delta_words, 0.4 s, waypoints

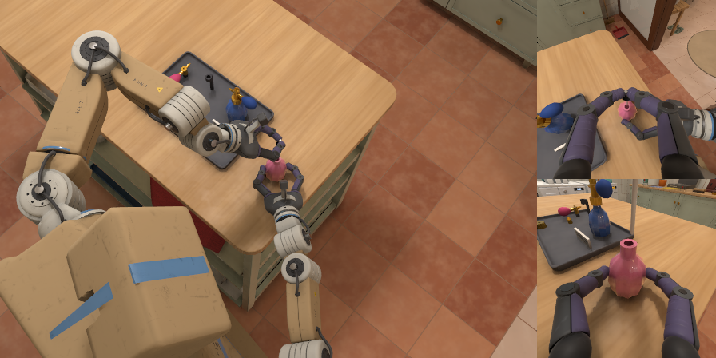R 83 1261 588, -13 34 93, 99 0 14, 48, tips 0 -32 146, 0 33 146. L 80 1119 591, 71 64 30, 40 -1 -92, 1, tips 0 8 145, 0 -9 146. Base. Camera 1298, 5 91 41, 100 -5 0

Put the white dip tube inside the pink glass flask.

R right 0 close 15t500509498i500487497 L left 3 down 24 away 1 close 1t500492496i500513494 B500500500
